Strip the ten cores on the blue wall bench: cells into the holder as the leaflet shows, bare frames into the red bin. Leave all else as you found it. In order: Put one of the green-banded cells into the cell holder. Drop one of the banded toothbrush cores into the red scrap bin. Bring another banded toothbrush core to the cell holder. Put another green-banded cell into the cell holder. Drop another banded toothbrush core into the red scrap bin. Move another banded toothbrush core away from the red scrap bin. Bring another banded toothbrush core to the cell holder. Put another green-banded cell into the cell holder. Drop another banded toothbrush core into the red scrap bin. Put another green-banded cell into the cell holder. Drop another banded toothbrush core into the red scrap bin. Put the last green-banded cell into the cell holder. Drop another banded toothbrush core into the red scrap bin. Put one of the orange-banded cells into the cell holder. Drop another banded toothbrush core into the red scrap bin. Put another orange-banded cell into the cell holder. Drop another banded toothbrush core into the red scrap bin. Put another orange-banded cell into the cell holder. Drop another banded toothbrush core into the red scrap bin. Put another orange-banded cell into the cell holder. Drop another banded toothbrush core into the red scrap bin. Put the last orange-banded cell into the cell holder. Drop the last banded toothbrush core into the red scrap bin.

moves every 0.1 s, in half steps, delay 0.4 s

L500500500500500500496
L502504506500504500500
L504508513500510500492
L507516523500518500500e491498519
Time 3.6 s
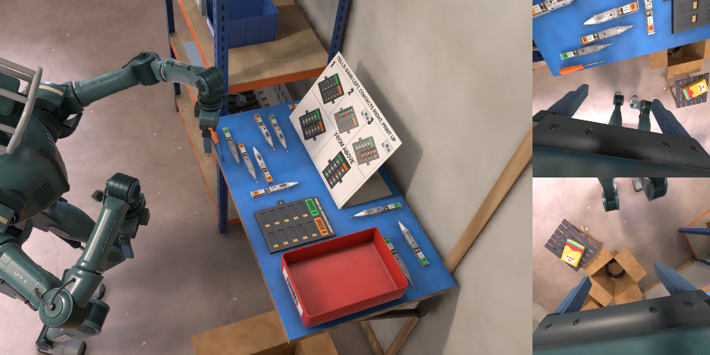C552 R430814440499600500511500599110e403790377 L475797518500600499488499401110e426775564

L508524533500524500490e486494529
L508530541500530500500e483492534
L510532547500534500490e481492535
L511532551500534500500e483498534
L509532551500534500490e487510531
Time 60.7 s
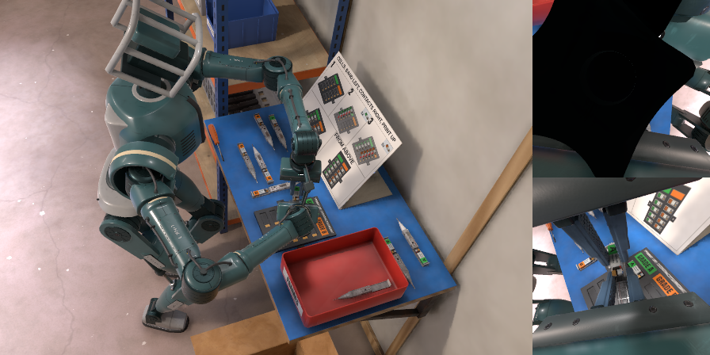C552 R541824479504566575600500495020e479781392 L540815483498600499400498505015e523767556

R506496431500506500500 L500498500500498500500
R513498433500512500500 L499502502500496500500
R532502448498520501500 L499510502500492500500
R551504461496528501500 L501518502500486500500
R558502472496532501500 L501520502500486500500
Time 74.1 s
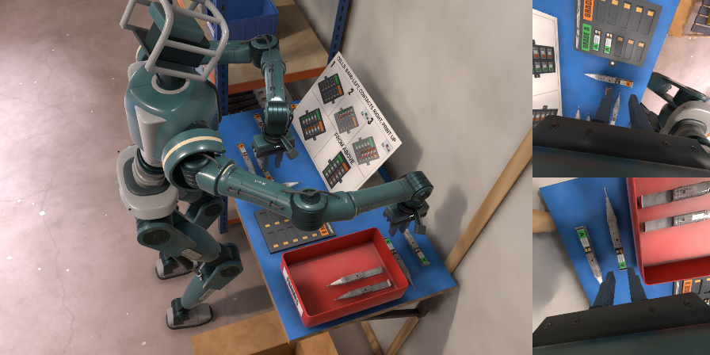C552 R611824456500600499408500462023e540766433 L520804498499600498406498466027e513760572

R498512501
R499512498
R499512498
R500510500
R498510501
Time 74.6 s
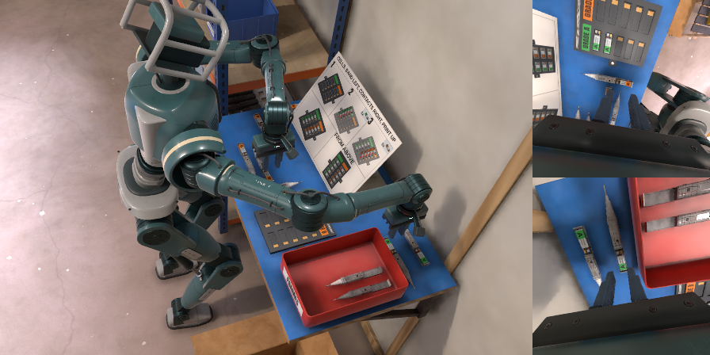C552 R611827456500600499408500462023e540767433 L520804498499600498406498466027e513760572

R500512500
R500512500
R500512500
R500512500
R500512500
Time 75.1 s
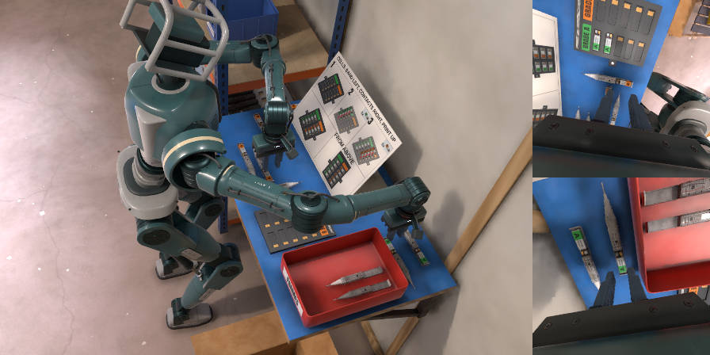C552 R611830456500600499408500462023e540768433 L520804498499600498406498466027e513760572

R501510502
R501510502
R502510499
R502512499
R500512500
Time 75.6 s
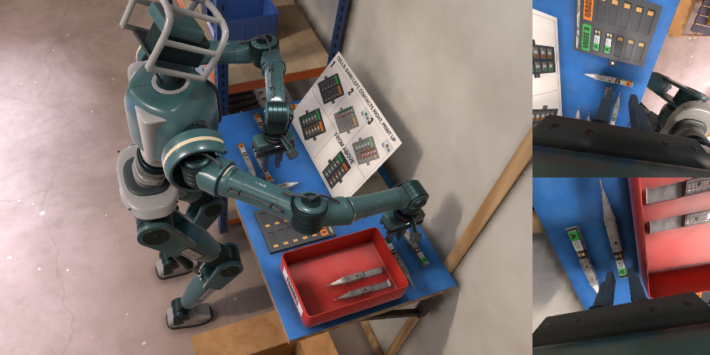C552 R611833456500600499408500462023e541769433 L520804498499600498406498466027e513760572

R500512500
R500512500
R500514500
R500512500
R500512500
